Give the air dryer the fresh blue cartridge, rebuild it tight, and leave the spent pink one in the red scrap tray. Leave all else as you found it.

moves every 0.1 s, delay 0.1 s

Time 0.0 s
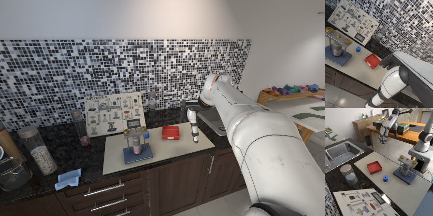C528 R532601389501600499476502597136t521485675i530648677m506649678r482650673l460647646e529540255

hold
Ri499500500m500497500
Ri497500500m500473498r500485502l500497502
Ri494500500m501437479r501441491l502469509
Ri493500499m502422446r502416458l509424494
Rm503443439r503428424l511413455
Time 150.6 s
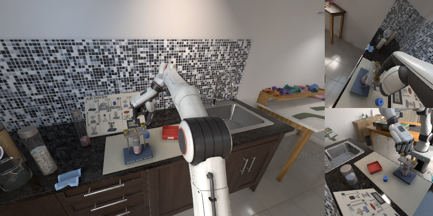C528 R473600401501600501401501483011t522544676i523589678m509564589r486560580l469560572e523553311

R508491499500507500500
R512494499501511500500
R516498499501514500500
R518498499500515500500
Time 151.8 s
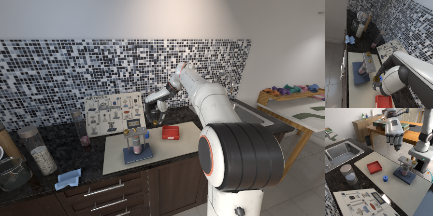C528 R491598401501600500410501543011t522544676i523589678m509564589r486560580l469560572e530542288

R510511499500515500500
R507518498501515500500
R504523498501515499500
R502525497501515499500
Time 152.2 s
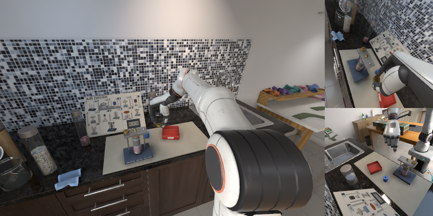C528 R495603401501600499420501561011t522544676i523589678m509564589r486560580l469560572e530541282

R501526498501515499500
R501526498501515500500
R501527498501515500500
R501527497501515499500
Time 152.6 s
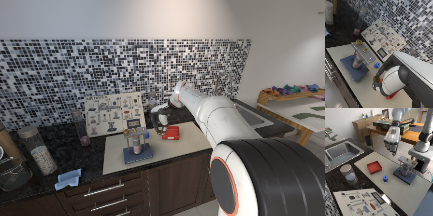C528 R495617401501600498439502579011t522544676i523589678m509564589r486560580l469560572e530540275

R501528497501515499500
R501528498501515499500
R501530498501515499500
R500533498501511500500
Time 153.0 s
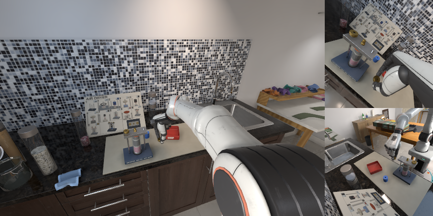C528 R496630401501600498460502592011t522544676i523589678m509564589r486560580l469560572e530540273

R500533499501506500500
R500529499
R500523499
R501514500
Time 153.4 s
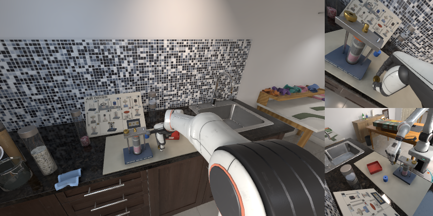C528 R496643400501600499468502595011t522544676i523589678m509564589r486560580l469560572e529540276

R501509499
R501503499
hold
hold
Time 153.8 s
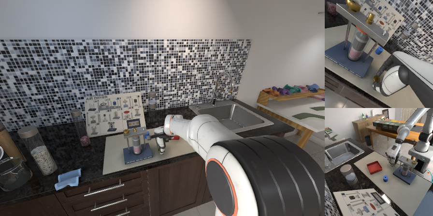C528 R496647400501600499468501595011t522544676i523589678m509564589r486560580l469560572e529540277

hold
hold
R500501500
R500503500
R500503499
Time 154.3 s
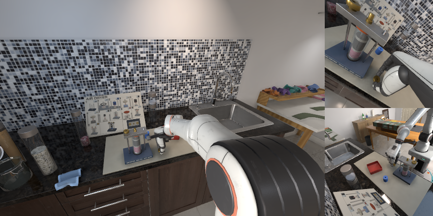C528 R496648401501600499468501595011t522544676i523589678m509564589r486560580l469560572e529540278

R501502499
R501502499
R501502499
R500502499
